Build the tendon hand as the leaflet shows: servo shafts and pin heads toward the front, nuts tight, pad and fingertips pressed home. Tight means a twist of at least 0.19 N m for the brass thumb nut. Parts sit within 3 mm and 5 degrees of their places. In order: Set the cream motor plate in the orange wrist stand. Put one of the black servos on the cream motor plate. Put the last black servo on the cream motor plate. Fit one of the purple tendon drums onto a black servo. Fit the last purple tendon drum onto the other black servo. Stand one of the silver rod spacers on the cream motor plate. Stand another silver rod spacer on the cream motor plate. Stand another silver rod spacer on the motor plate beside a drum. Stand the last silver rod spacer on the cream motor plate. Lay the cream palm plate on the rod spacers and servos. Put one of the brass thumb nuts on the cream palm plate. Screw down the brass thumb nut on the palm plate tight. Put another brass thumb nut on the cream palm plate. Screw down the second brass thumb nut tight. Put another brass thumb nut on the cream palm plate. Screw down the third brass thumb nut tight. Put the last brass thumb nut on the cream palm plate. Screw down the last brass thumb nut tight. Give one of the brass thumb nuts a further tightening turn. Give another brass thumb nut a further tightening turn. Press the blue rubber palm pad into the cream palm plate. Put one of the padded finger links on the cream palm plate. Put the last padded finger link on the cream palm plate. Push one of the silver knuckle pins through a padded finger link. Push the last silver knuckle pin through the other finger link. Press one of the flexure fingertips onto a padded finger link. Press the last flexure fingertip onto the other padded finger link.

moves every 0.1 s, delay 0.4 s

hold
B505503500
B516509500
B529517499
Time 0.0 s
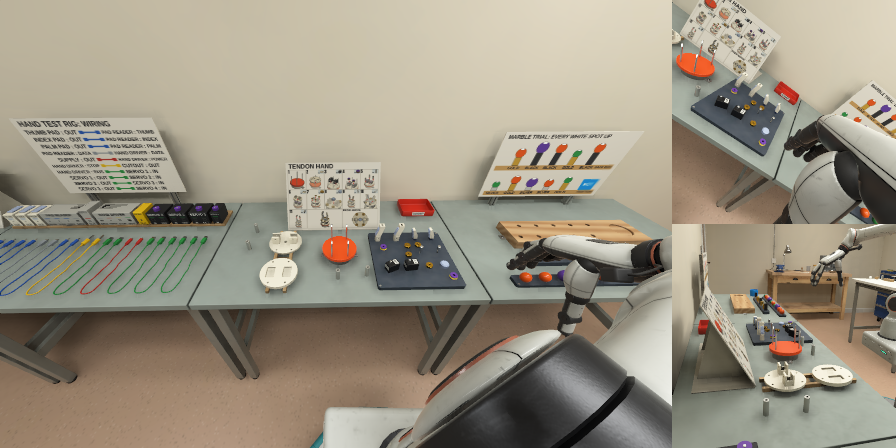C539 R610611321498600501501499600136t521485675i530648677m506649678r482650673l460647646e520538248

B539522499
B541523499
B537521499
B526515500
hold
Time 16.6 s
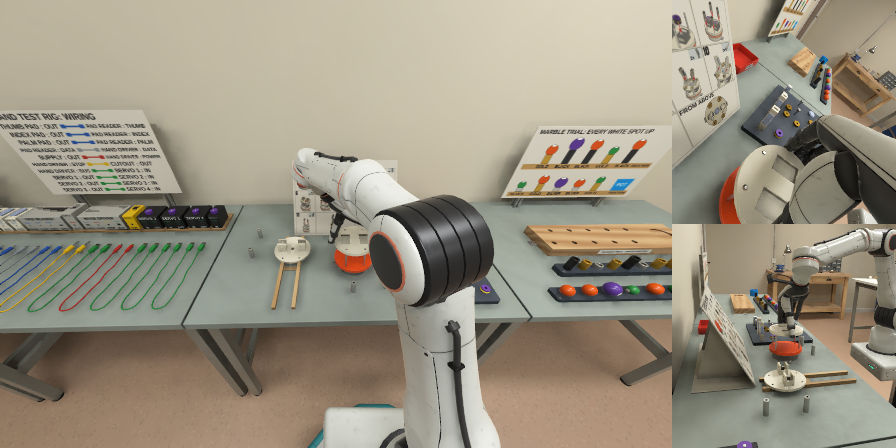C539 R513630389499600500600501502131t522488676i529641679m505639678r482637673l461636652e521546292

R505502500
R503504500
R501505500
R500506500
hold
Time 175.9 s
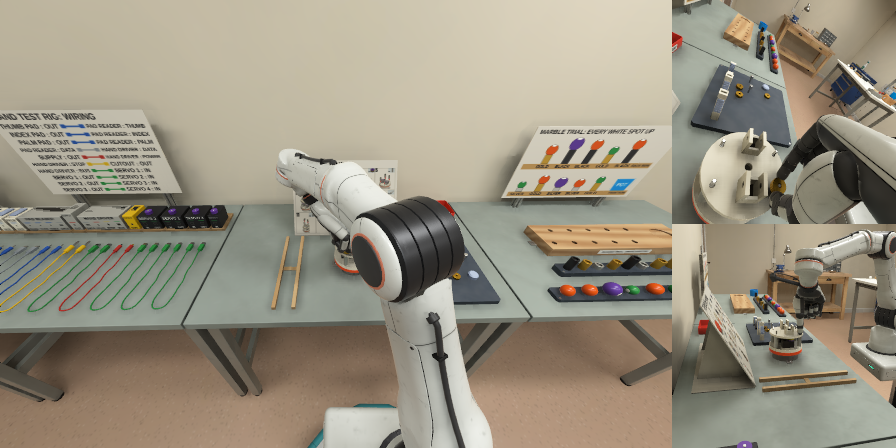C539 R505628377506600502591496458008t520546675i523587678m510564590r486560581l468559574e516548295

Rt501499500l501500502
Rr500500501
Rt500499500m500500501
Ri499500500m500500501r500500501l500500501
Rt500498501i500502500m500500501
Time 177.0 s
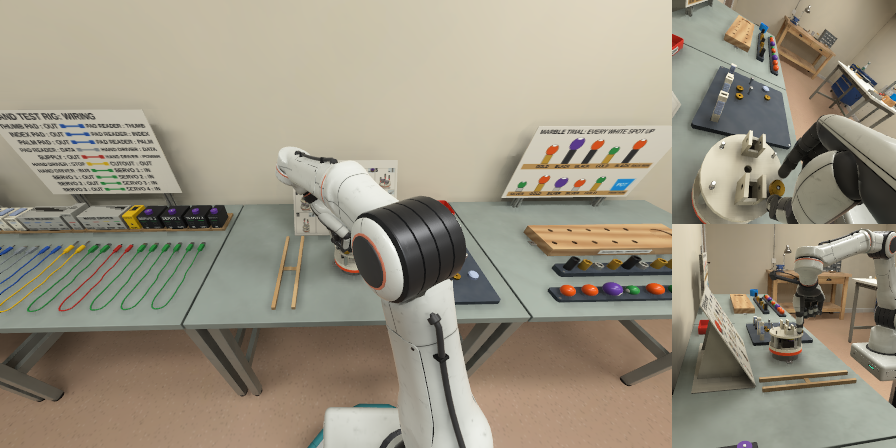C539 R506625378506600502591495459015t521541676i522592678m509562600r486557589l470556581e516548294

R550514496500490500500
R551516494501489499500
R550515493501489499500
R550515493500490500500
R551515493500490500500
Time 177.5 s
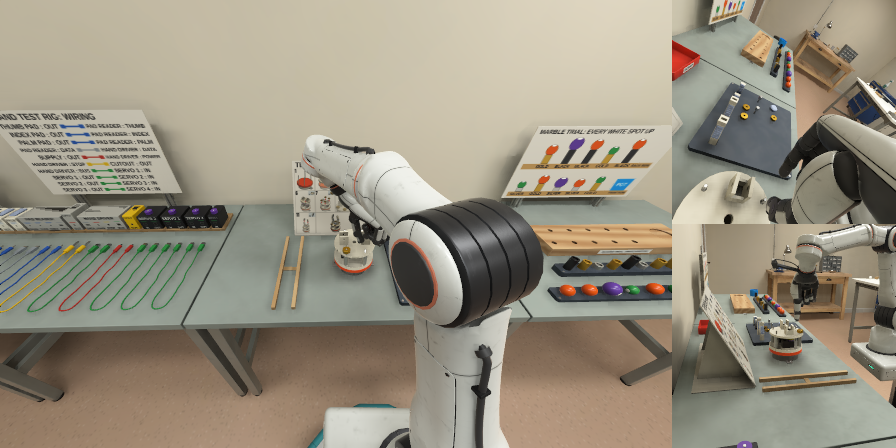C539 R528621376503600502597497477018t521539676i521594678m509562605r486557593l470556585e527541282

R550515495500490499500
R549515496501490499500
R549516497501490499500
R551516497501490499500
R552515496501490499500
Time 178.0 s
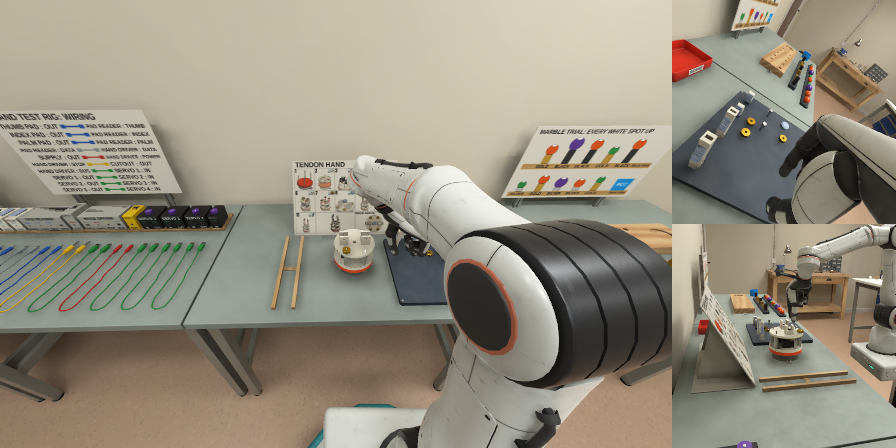C539 R553629372502600502600498496018t521539676i521594678m509562605r486557594l470556585e533538272

R550515495501490500500
R547514495501490499500
R540513495501491499500
R532510496501493499500
R521505498501496498500
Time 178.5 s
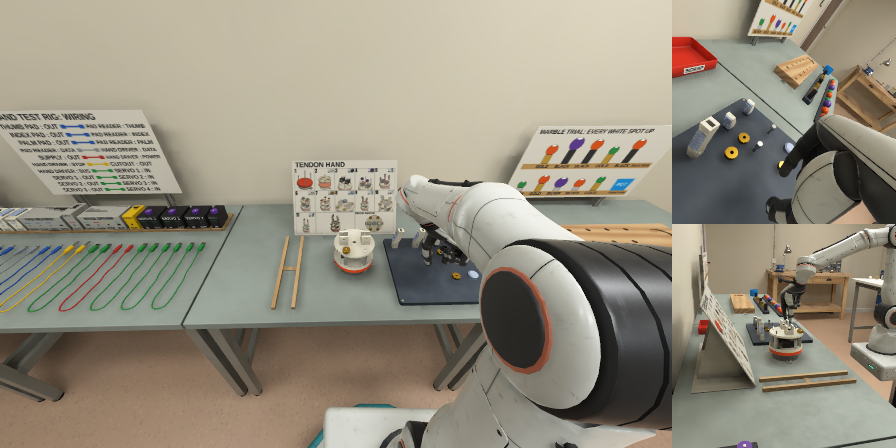C539 R580638370500600502599500515018t521539676i521594678m509562605r486557594l470556585e536537266

hold
R501500499
hold
R500500500500500500500
hold
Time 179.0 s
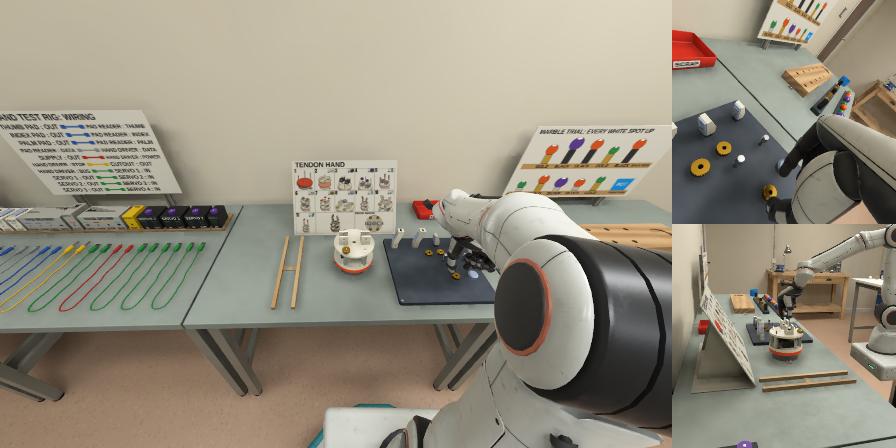C539 R597643368500600502596500528018t521539676i521594678m509562605r486557594l470556585e538537265

R500502499
R500510498
R501517498
R500517499
R499513499
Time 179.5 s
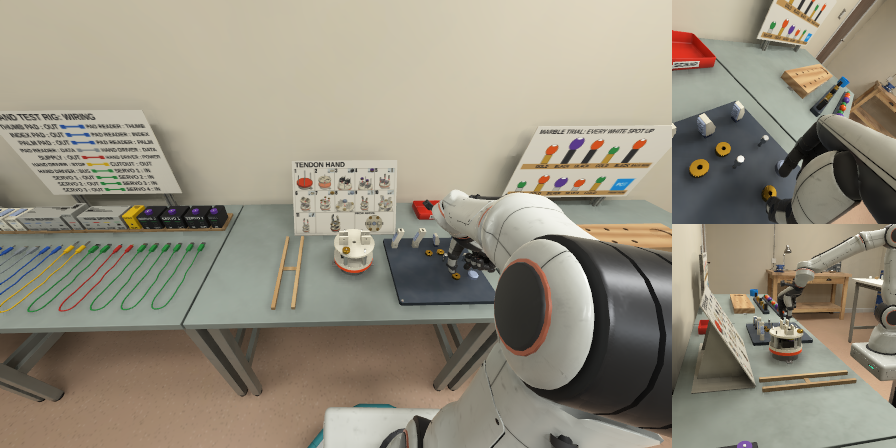C539 R597643368500600502596499528018t521539676i521594678m509562605r486557594l470556585e539537265

R499507499
hold
hold
Rt500503500i500497500
Rt500505500i500496500
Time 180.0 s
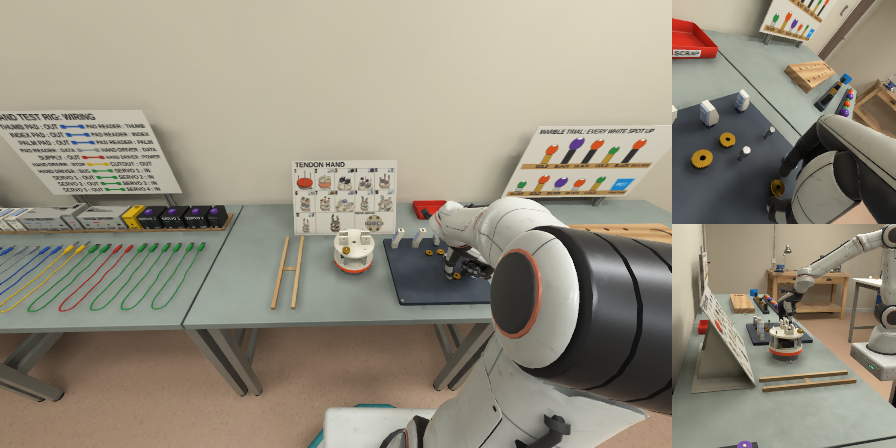C539 R597651368500600502596499528018t521539676i521594678m509562605r486557594l470556585e539538268

Ri500496500
Rt500504500i500496500
Rt500504500i500496500
Rt500504500i500496500
Rt500501500i500499500
Rt501506498i501494498m499500498r500500498l500500498
Rt501511496i502488496m500499495r500500496l500500496
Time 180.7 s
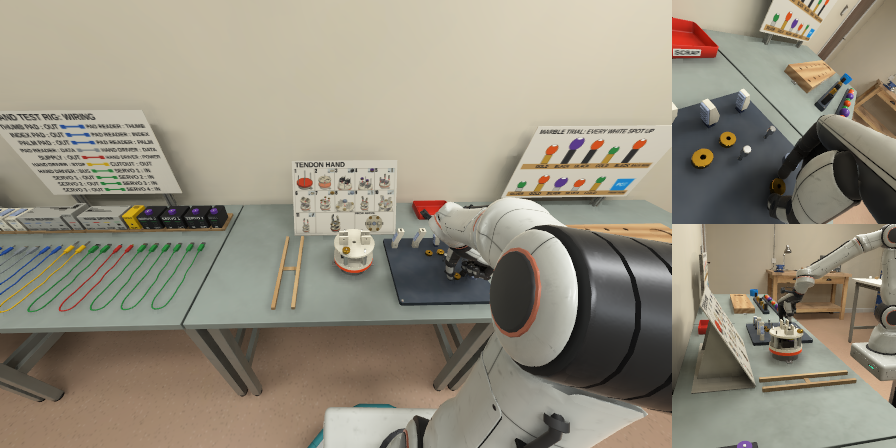C539 R597651368500600502596499528010t521544676i522589678m509562605r486557594l470556585e540538268

Rt501514496i502486496r500500496l501500496
Rm500500495r500500496l501501496
Rt502514496m500500495r500500496l501501496
Rr500501496
Rm500500496r500501496l500501497
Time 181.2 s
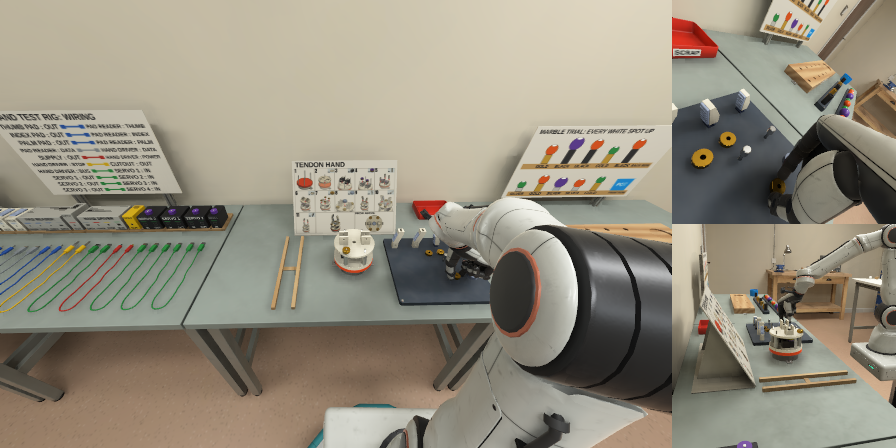C539 R597651368500600502596499528007t521546676i522587678m509561602r486557591l470556582e540538268

R500498499m500500496r500501496l500501497
R501492500
R501487500m500500496r499501497l500501497
R500483500
R499484499m500501497r499502498l500501498
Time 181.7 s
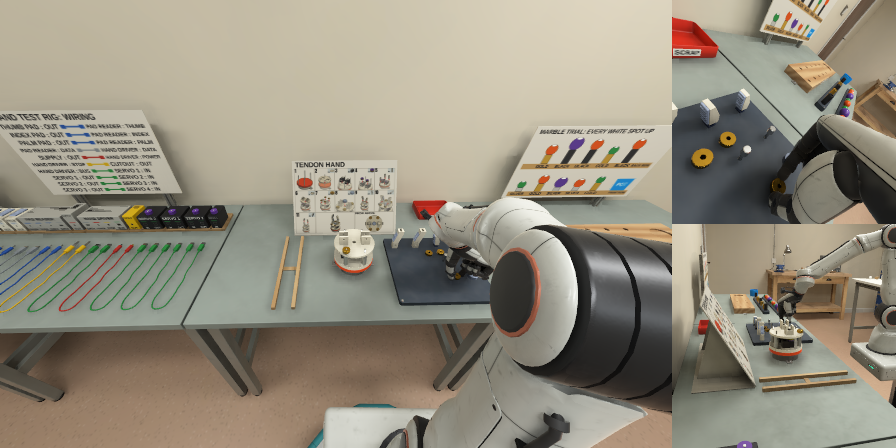C539 R597651368500600502596499528007t521546676i522586678m509562595r486558584l470557576e540538268

R500490499
Rm500502498r500502499
hold
hold
hold
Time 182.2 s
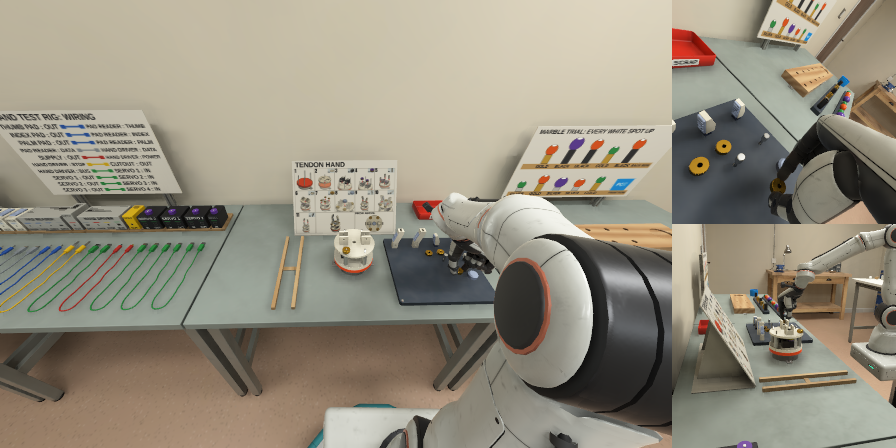C539 R597644368500600502596499528007t521546676i522586678m510563590r486560580l469559573e539537265

R485494506
R470487512
R461482516
R458482518500500500500
R455481519
R455480518501500501500
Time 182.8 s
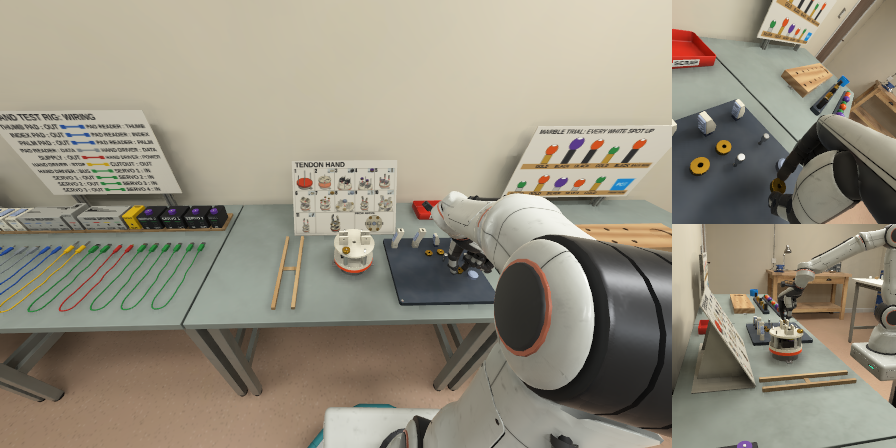C539 R594643369500600502596499528008t521546676i522586678m510564589r486560580l469559572e538537265

R455480517501500501500
R454480517t503513497i502487496r499501499
R455480517500500501500
R455480517
R456481518500500501500
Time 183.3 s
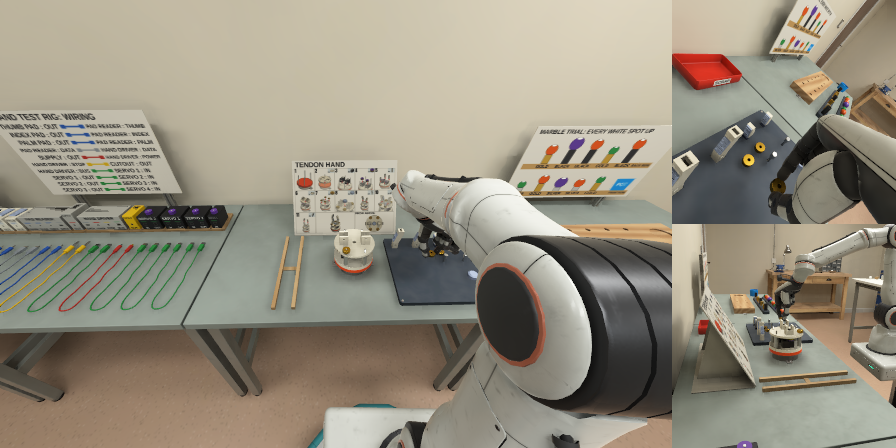C539 R572633379501600503596498528008t521546676i522586678m510564589r486561580l469559572e536537267

R455482518
R455481517500500501500
R455481516
R454489517501500501500
R456500517
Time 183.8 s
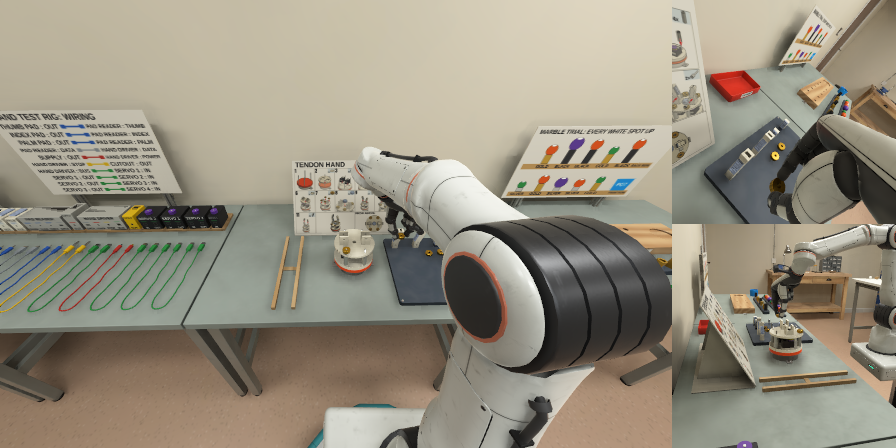C539 R546622390502600504596497527008t522546676i522586678m510564589r485561580l469559572e531539277

R470514511
R486523504
R497517500
R500505499
hold
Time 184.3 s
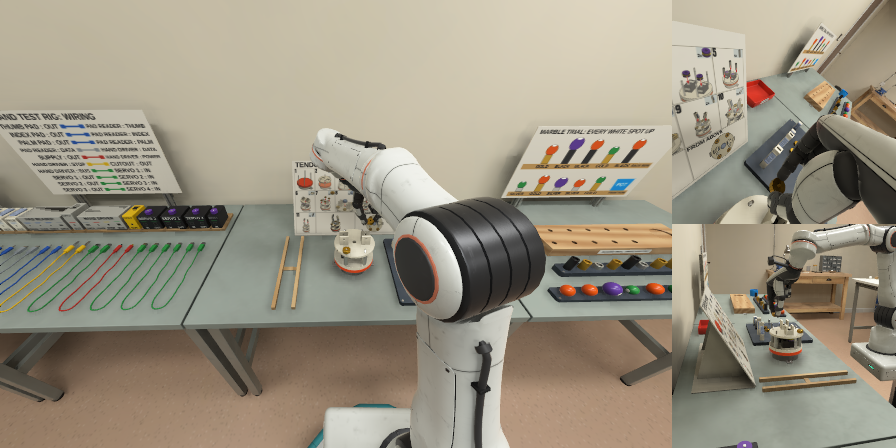C539 R522617399502600505596496526008t522546676i522586678m510564589r485561580l469559572e524544288

hold
R502502500
R502505501500500501500
R502504501499500501500
R502501500
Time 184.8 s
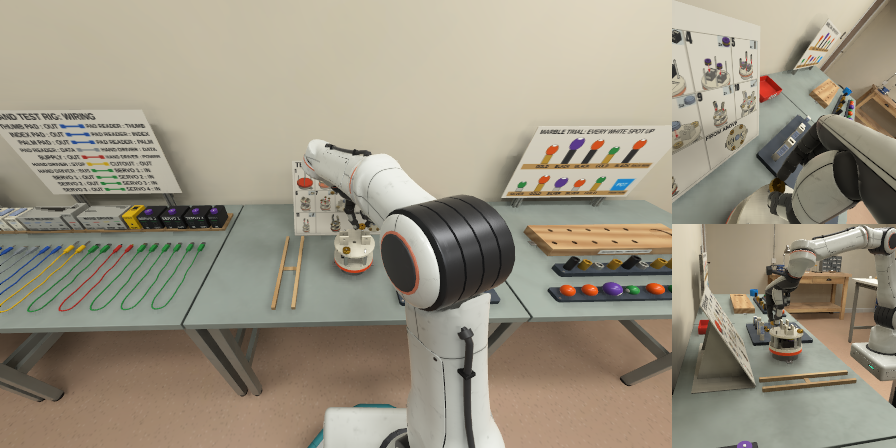C539 R520623400502600505596497527008t522546676i522586678m510564589r485561580l469559572e523544289

R501499500
R500499500
R499499499
R499499498
R500499497
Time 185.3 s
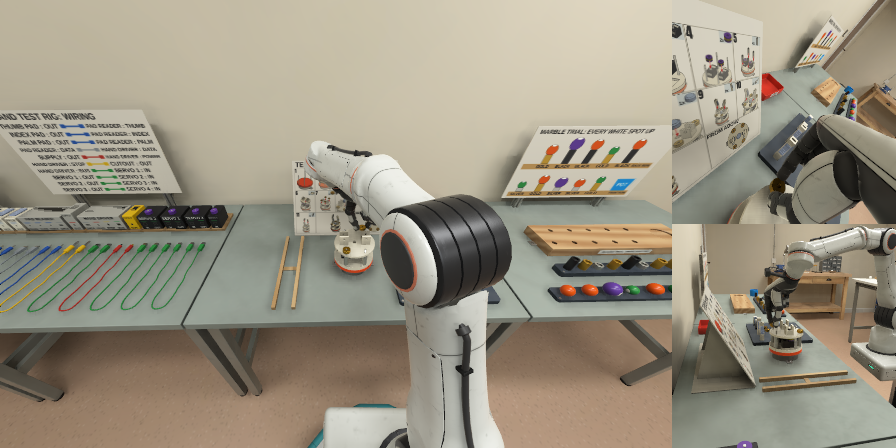C539 R520625401501600504596498527008t522546676i522586678m510564589r485561580l469559572e523545290

R502499497
hold
R503500499
R502503500
R501506500
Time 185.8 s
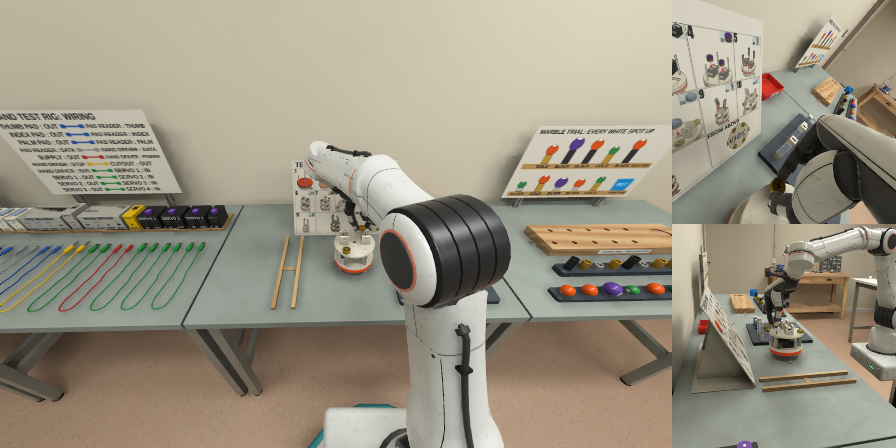C539 R520625401501600504596498527008t522546676i522587678m510564589r485561580l469559572e523545290

R500504499
R500501499
hold
hold
Rt502510497i502490497
